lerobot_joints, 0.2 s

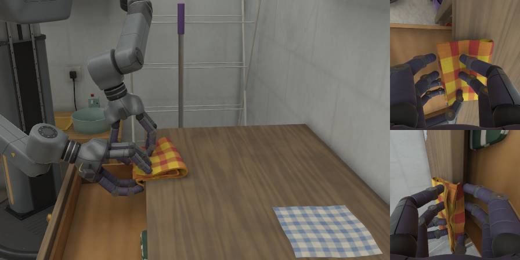R joints 18 34 -38 62 -50 29 -102, 752 -173 778, 65 64 -40, -29 -28 -91, 39, tips 22 -31 176, 22 27 175, -22 26 175, -22 -31 176. L joints 74 -5 -103 45 -114 75 103, 679 -97 804, 24 24 -94, 66 67 34, 50, tips 22 18 176, 22 -51 176, -22 -48 176, -22 18 176. Torso joints 705. Camera 1467 -866 1314, -57 73 -38, 79 62 1
{"right_j1.pos": 17.9, "right_j2.pos": 33.8, "right_j3.pos": -38.4, "right_j4.pos": 62.4, "right_j5.pos": -49.5, "right_j6.pos": 28.8, "right_j7.pos": -101.6, "right_grip.pos": 26, "right_thumb_x.pos": 21.9, "right_thumb_y.pos": -30.8, "right_thumb_z.pos": 175.9, "right_index_x.pos": 22.1, "right_index_y.pos": 27.0, "right_index_z.pos": 175.3, "right_middle_x.pos": -22.1, "right_middle_y.pos": 26.0, "right_middle_z.pos": 175.4, "right_ring_x.pos": -22.1, "right_ring_y.pos": -30.6, "right_ring_z.pos": 175.5, "left_j1.pos": 74.3, "left_j2.pos": -5.2, "left_j3.pos": -102.7, "left_j4.pos": 44.8, "left_j5.pos": -113.7, "left_j6.pos": 74.6, "left_j7.pos": 103.5, "left_grip.pos": 33, "left_thumb_x.pos": 21.8, "left_thumb_y.pos": 17.9, "left_thumb_z.pos": 176.0, "left_index_x.pos": 22.1, "left_index_y.pos": -50.8, "left_index_z.pos": 176.1, "left_middle_x.pos": -22.1, "left_middle_y.pos": -47.9, "left_middle_z.pos": 175.9, "left_ring_x.pos": -22.1, "left_ring_y.pos": 17.8, "left_ring_z.pos": 175.9, "t1.pos": 704.6}

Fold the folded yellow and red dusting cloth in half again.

{"right_j1.pos": 18.1, "right_j2.pos": 33.6, "right_j3.pos": -38.6, "right_j4.pos": 61.9, "right_j5.pos": -49.6, "right_j6.pos": 28.7, "right_j7.pos": -101.6, "right_grip.pos": 24, "right_thumb_x.pos": 22.0, "right_thumb_y.pos": -28.5, "right_thumb_z.pos": 175.2, "right_index_x.pos": 22.1, "right_index_y.pos": 27.0, "right_index_z.pos": 175.2, "right_middle_x.pos": -22.1, "right_middle_y.pos": 25.4, "right_middle_z.pos": 175.4, "right_ring_x.pos": -22.1, "right_ring_y.pos": -28.4, "right_ring_z.pos": 175.3, "left_j1.pos": 74.0, "left_j2.pos": -5.3, "left_j3.pos": -102.6, "left_j4.pos": 44.3, "left_j5.pos": -113.5, "left_j6.pos": 74.3, "left_j7.pos": 103.0, "left_grip.pos": 32, "left_thumb_x.pos": 21.8, "left_thumb_y.pos": 17.3, "left_thumb_z.pos": 176.0, "left_index_x.pos": 22.1, "left_index_y.pos": -51.0, "left_index_z.pos": 175.7, "left_middle_x.pos": -22.1, "left_middle_y.pos": -48.2, "left_middle_z.pos": 176.0, "left_ring_x.pos": -22.1, "left_ring_y.pos": 17.8, "left_ring_z.pos": 175.8, "t1.pos": 704.3}
